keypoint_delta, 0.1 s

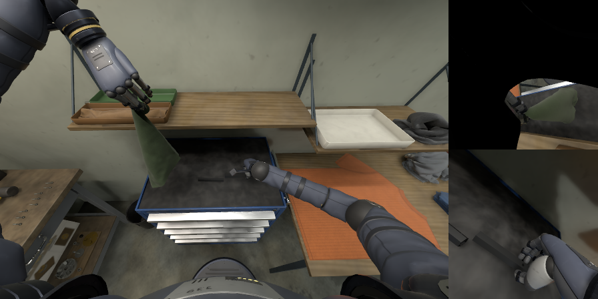R 117 665 417, 0 100 3, -6 -3 100, 21, tips 15 29 124, 21 64 125, 4 64 125, -13 59 122, -28 61 109. L -225 214 342, 13 92 36, -49 -26 83, 0, tips 11 -42 125, 20 -49 125, 5 -52 126, -13 -47 122, -27 -49 109. Base. Head 0 49. Camera 1646, 0 75 66, 100 0 0

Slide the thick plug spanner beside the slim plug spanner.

R499502502499500513503501484t501507498i500497499m500498499r500501500l500500500 L500500501t507474489i500514494m500508497r500500500l500500500 B500500500 E500500
